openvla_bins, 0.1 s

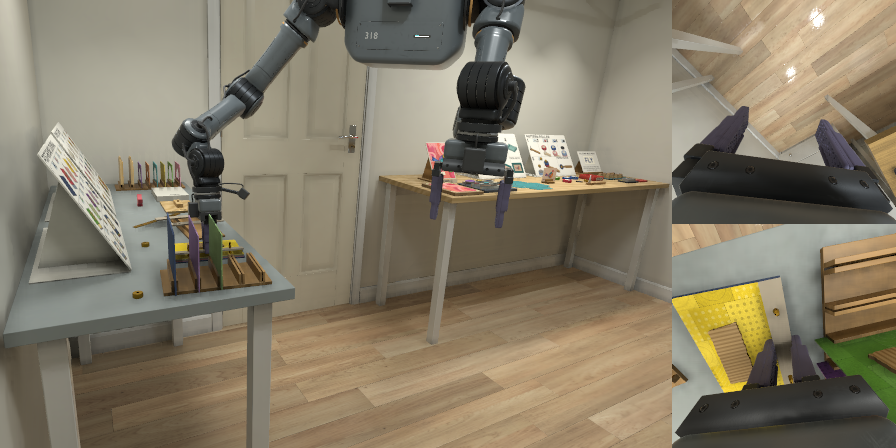R -314 59 1096, 0 99 14, 41 13 -90, 23. L 218 -15 740, -6 96 27, 95 14 -28, 94. Base. Camera 397, 6 -96 -27

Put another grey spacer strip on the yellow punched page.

128 128 128 128 128 128 100 128 128 128 128 128 128 255 128 128 128
